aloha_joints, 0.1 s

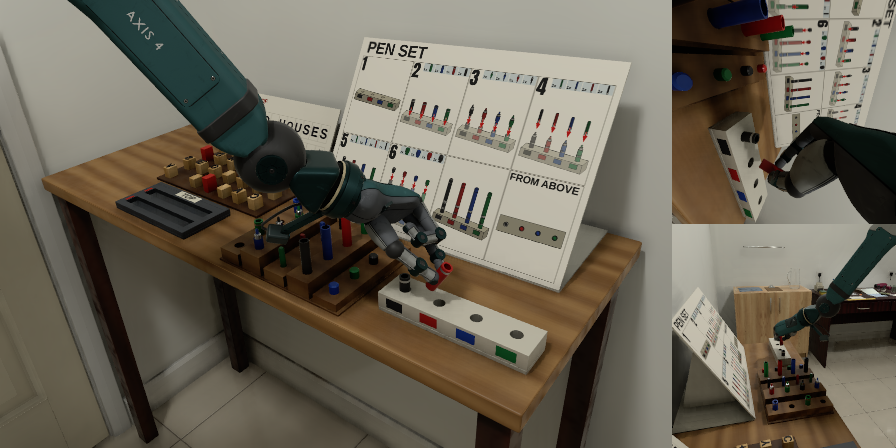R joints 20 43 104 -23 -59, 673 -242 878, 29 -65 -71, 92 40 1, 1, tips 16 34 124, 16 56 125, 7 45 63. Torso joints 605. Camera 322 -692 1257, 39 78 -48, 88 -48 -7
[0.345, 0.746, 1.821, -0.403, -1.025, 0.01, 0.016, 0.034, 0.124, 0.016, 0.056, 0.125, 0.007, 0.045, 0.063, 0.605]

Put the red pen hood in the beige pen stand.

[0.341, 0.759, 1.858, -0.519, -1.094, 0.00, 0.017, 0.044, 0.121, 0.018, 0.046, 0.122, 0.007, 0.045, 0.063, 0.605]
